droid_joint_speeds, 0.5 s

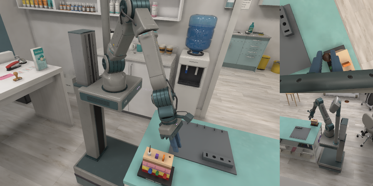R joints 39 34 3 115 -134 -11 -67, 517 -294 165, 41 -10 -91, -23 -97 1, 19. Torso joints 585. Base. Camera 515 -763 666, -30 81 -50, 93 37 5

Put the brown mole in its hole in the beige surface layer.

[0.15, 0.01, 0.10, 0.04, 0.03, 0.04, -0.12, 0.90, 0.000, 0.000, 0.000, 0.000]
